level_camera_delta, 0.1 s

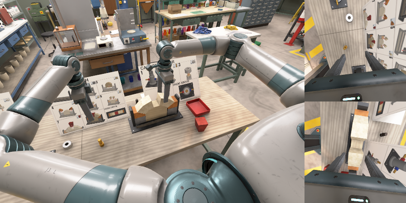R 40 510 606, -3 100 -1, -34 0 94, 80. L -325 495 475, 0 100 1, -33 -1 94, 80. Base. Camera 693, -3 68 74, 100 4 0

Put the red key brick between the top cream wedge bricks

R515464494500500500500 L500500500 B500500500
